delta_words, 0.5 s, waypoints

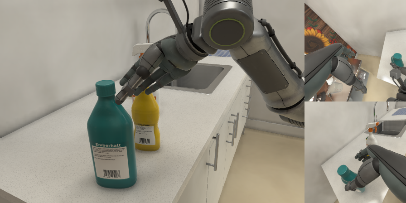R -64 168 471, -74 67 -8, -2 9 100, 103, tips 18 -3 149, 25 117 150, 5 118 149, -15 118 144, -33 120 124. L -18 -37 277, 0 100 0, 96 0 29, 114, tips 18 13 147, 25 -124 148, 5 -124 149, -15 -125 145, -33 -123 122. Camera 1308, -2 39 92, 100 4 0

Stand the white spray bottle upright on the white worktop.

R right 39 up 59 away 36 tipnear 1 cw 2 tipleft 3 open 3t500497499i500500499m500499500r500500500l500499500 L right 0 tipaway 0
